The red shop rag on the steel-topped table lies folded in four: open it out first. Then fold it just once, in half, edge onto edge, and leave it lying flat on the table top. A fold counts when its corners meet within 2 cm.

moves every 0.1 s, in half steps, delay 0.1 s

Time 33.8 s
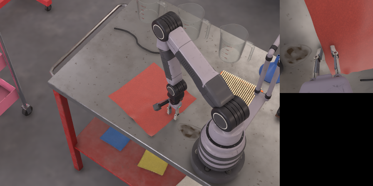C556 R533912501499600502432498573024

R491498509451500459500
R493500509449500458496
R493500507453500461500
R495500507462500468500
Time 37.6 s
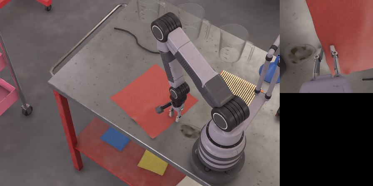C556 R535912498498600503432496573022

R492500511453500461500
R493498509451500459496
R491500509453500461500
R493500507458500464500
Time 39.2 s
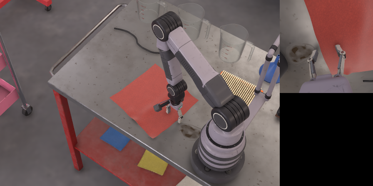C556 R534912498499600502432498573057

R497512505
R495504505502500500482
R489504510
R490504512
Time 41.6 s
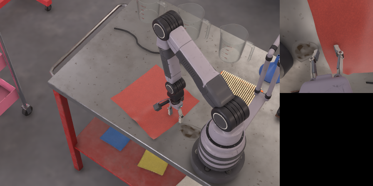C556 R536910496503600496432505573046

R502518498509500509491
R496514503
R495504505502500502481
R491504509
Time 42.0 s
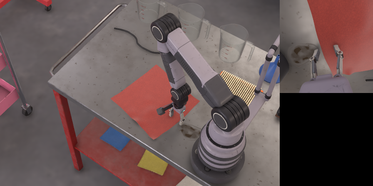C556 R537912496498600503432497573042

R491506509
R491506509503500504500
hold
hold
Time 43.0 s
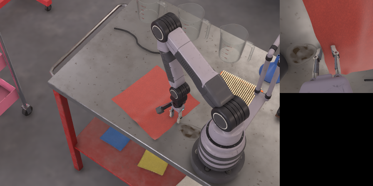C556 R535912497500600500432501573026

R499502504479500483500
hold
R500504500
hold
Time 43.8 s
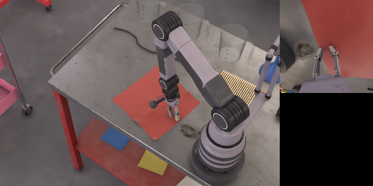C556 R534911498513598483433521571024

R507496481528500522500
R504504489526500522500
R501514496514500514500
R500518500505500507490
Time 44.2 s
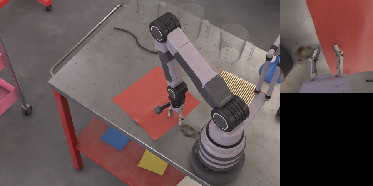C556 R536911495500600501432500573045

R498510502502500502500
R495504507502500502480
R491504509
R490506512505500503500
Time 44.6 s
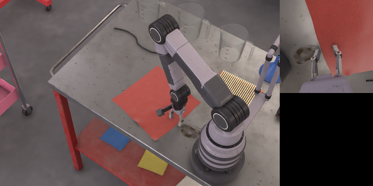C556 R536912494498600503432496573035

hold
R495506507500500500495
R493504509483500484500
R491500509464500467494
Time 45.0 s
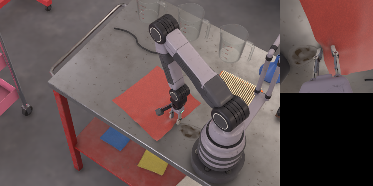C556 R535912495497600503432496573024

R489498510453500459500
R491498509451500457495
R494498511455500461500
R493498507460500466500
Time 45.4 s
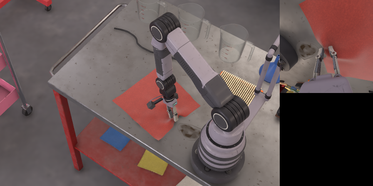C556 R533911497521595475436533569014

R495500505472500478500
hold
hold
R500500500
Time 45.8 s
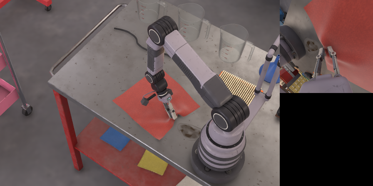C556 R532911499535583458442555560013

hold
R500500500500500500513
R507498493509500509500
R516492483524500521529
R521494476538500532500
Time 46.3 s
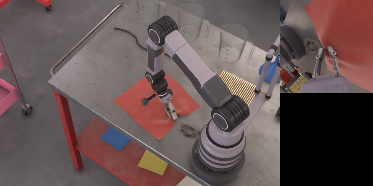C556 R532910498534585459441553562018

R521500476547500539525
R517504481547500541500
R512506488542500536500
R507506493528500524500
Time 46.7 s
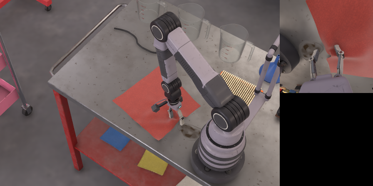C556 R537910493511599487433516572052

hold
R498500500503500504500
R498500500
hold
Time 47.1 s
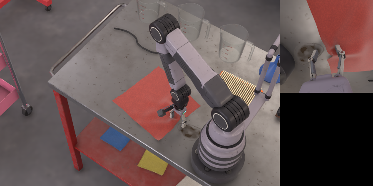C556 R538911492500600500432500573052

hold
R501488504500470500500
R501472506500426500500
R504468510500398500500
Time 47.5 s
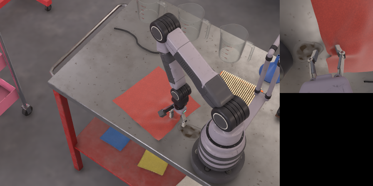C556 R538909493500600500422500563052

R506476513500392500497
R508488515500390500500
R510496515500390500500
R510506513500390500500
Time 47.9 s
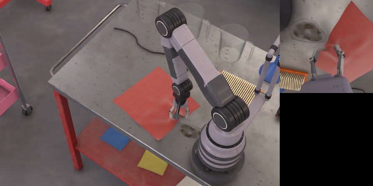C556 R539905495500600500400500490049

R506514509500390500500
R503524504500420500500
R502532502500464500500
R502532500
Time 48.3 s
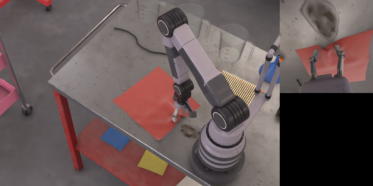C556 R540909497500600500426500433049

R500524500500500500509
R500514500
R500508500500500500518
R500508500
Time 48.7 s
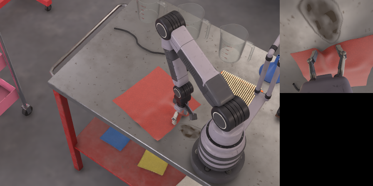C556 R540913497500600500427500432060

R498508500500500500514
R500508500
R500510500500500500516
R500510500
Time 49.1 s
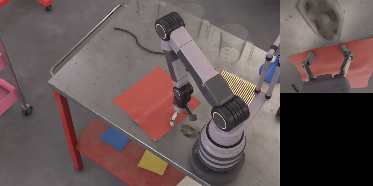C556 R540914497500600500427500432079

R500510500
R500498500
R500488500
R500486500
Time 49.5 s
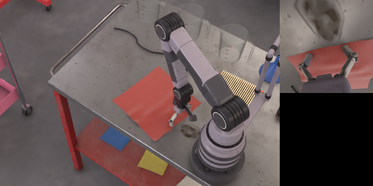C556 R540915497500600500427500432088

hold
hold
hold
R484492474500504500478
R470488454500508500500
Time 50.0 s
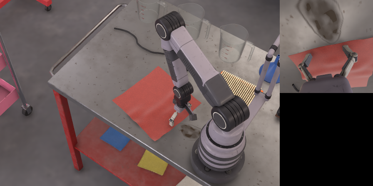C556 R540914497500600500427500432088

R476494461
R490504485
R498510498
R500510500
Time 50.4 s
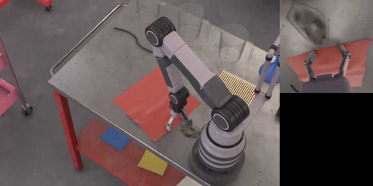C556 R536913490500600500424500435066

R500508500
R500504500500500500495
hold
R500502500500500500490
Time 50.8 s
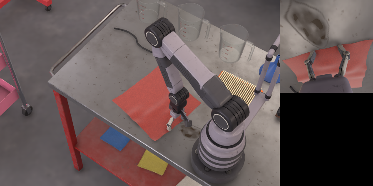C556 R536913490500600500424500435066

hold
R500500500
hold
hold
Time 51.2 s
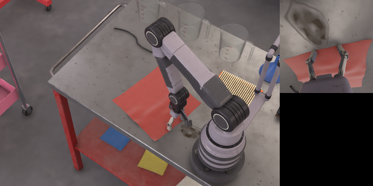C556 R536913490500600500424500435059

hold
hold
R500504502500500500496
hold
hold
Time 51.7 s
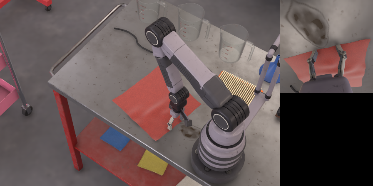C556 R536913490500600500424500435055

R500504500
R500504500500500500495
hold
R500504500
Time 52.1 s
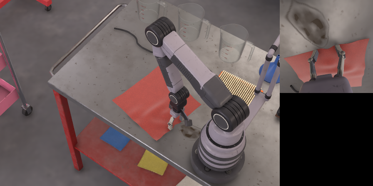C556 R536912490500600500424500435051

hold
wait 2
R505504495
R509504492500500500494
R509504491
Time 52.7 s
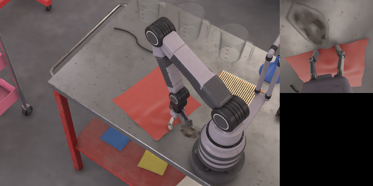C556 R536912490500600500424500435050

R507504493500500500490
hold
R502506498498500498500
hold
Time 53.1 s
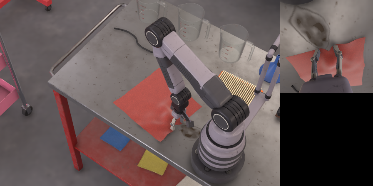C556 R537912489500600500424500435041

R502506500
hold
hold
R502508500500500500509
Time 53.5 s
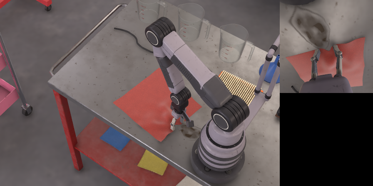C556 R537912489500600500424500435041

R502508498500500500519
R502510498
R502510498500500500521
R500510500
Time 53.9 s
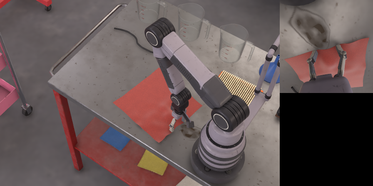C556 R538913488500600500424500435061

R500508500
R500506500
hold
hold
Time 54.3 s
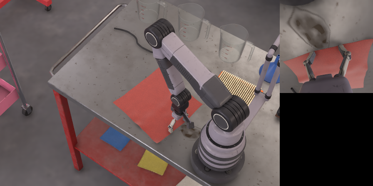C556 R538914488500600500424500435071

R500496500497498496500
R502488502493498495490
R511486508491498493500
R524488512491500491488
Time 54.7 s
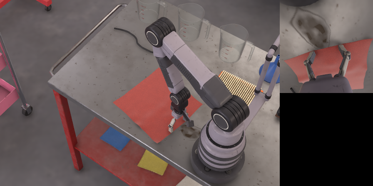C556 R538912489502600497425500434069

R531494515
R531500513
R520508509
R507514503
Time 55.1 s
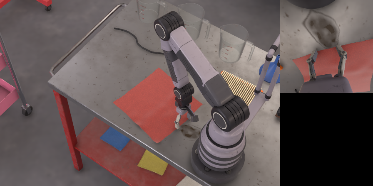C556 R544912491506600493425500434058

hold
R500504500500500500495
hold
R500502500500500500490
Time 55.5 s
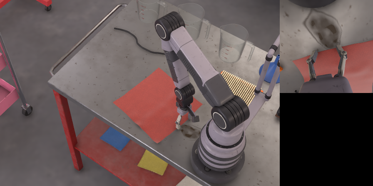C556 R544913492506600493425500434057

hold
R500504500
hold
hold
R498504500500500500494
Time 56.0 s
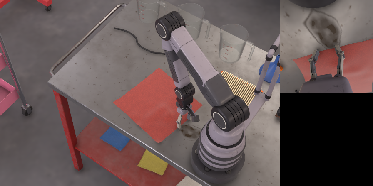C556 R544912492506600493425500434049

hold
R500504500
hold
R500504500500500500494
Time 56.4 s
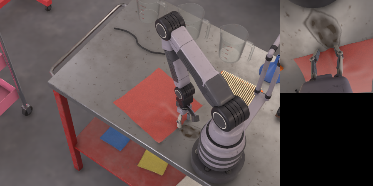C556 R544912492505600494425500434044

hold
hold
hold
hold
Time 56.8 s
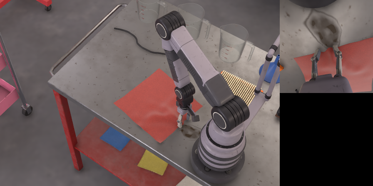C556 R544912492505600494425500434039

hold
hold
R500506498500500500512
R500508498500500500523
R500510498
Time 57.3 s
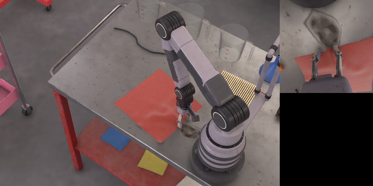C556 R544912492505600494425500434041

R500510500
R500504500
R498492502500500500490
R491476509505500503490
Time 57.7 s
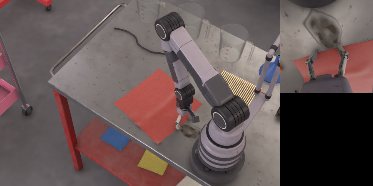C556 R544913491505600494425500434062

R479460518507498507474
R452456528507494507500
R425460538503492504472
R408470543502490502500
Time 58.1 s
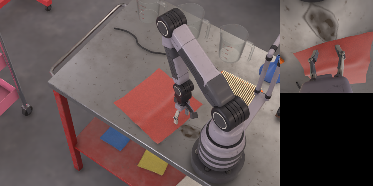C556 R540906495502600498426500433049

R399480543502490500473
R397490539500492500500
R397494539500494502483
R397500541500494502500
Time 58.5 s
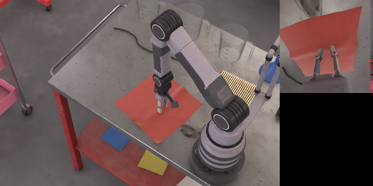C556 R519901504502600498430500428017

R395504541502492502490
R397512539502492502500
R401520538500492502500
R406536535500490502500
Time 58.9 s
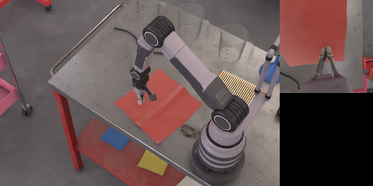C556 R498902512501600499434500425000

R420550531502488502500
R453546520
R483530507
R494514499
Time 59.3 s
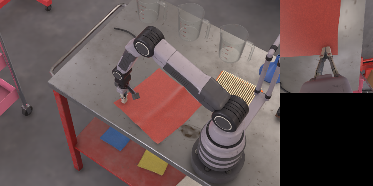C556 R482910519501600500439500420000

R491508495
R480508491
R470508489
R461508484
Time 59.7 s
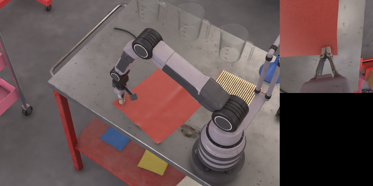C556 R480911518500600500439500420000

R455508483
R452508481
R452508481
R455508483
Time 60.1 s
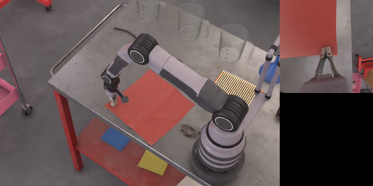C556 R470911516500600500439500420000

R459508484
R468508487
R478508489
R489508494
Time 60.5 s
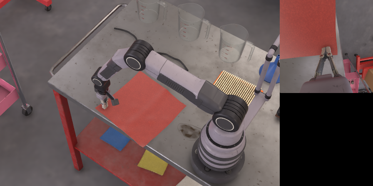C556 R462911513500600500439500420000

hold
hold
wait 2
R504496499
R504482497502500498510
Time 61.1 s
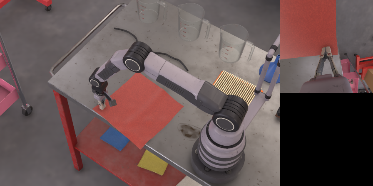C556 R460911512500600500440500420000

R503468491511502492500
R505458483520504485521
R509458470525504480500
R512464462527504479523
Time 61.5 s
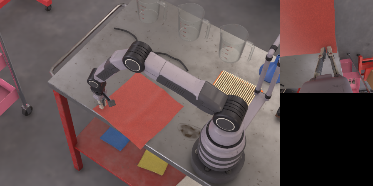C556 R461906510506600507439509422008

R515472455529504479500
R518478448529506477516
R519486444527506477500
R519494444527506477517
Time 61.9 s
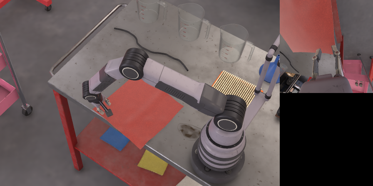C556 R464899501521594526440534428035

R522504446527506477500
R522510448527506477510
R521516454527504477500
R520522460526504475500
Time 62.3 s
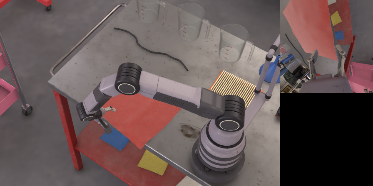C556 R468899490537583541444556439055

R517530469524506476500
R515534477523506478500
R508524489514502486500
R504510497505500495500
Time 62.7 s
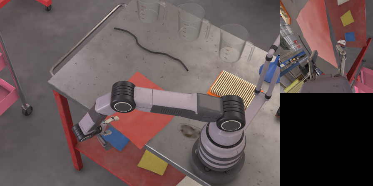C556 R471905483552567553453574452056

hold
R500500500
R500502502500500500496
R508514509
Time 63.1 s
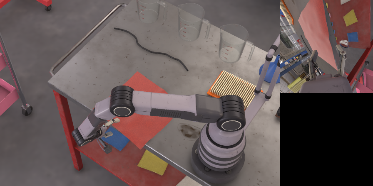C556 R472906482553564555455576454056

R515526516500500500487
R517526518
R514518514500500500479
R507508507
